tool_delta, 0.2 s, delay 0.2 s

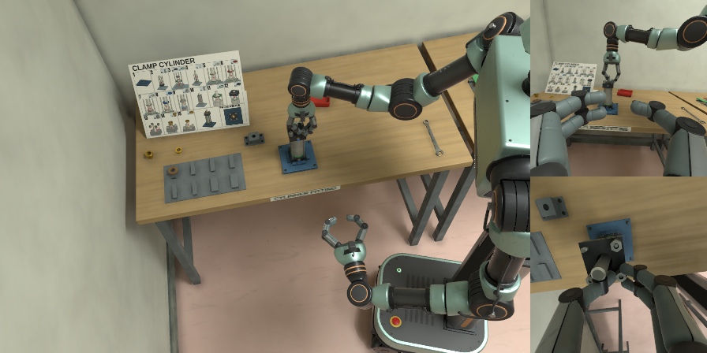R 14 1278 1013, 0 100 0, 100 0 6, 5, tips 0 -11 146, 12 10 146, -12 10 147. L 112 1237 651, -17 -11 98, 99 0 17, 29, tips 0 24 129, 12 -23 131, -12 -23 131. Base. Camera 2317, -7 84 54, 100 9 0

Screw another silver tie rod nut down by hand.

R500501500500500500510t500496500i500506500m500505500 L500500500500500500499t500500500i500501500m500500500 B500500500
